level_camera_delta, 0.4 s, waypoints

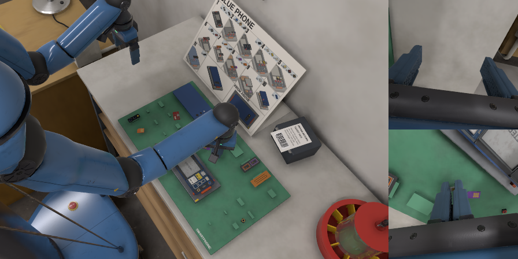R 132 1032 516, 0 100 0, -99 0 11, 8. L -180 938 854, 1 100 1, -63 0 78, 94. Base. Camera 1069, 5 86 50, 100 -6 0

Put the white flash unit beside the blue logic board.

R473485439500447500497 L500500500 B500500500
